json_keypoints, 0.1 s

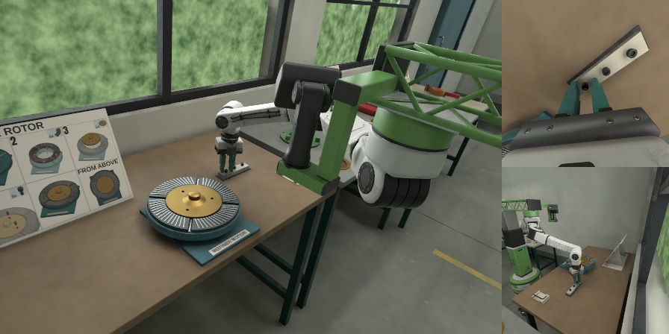R 956 -181 37, 0 0 -100, -49 -87 0, 24. Base. Camera 169 664 700, 54 -68 -49, -73 -67 13
{"arm": {"points": [956.3, -181.4, 156.6, 967.0, -161.6, 36.7, 945.3, -200.2, 36.6]}, "base": [0.0, 0.0, 0.000]}

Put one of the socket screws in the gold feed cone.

{"arm": {"points": [956.3, -181.2, 156.3, 962.9, -168.8, 36.3, 949.5, -192.6, 36.2]}, "base": [0.1, 0.1, 0.000]}
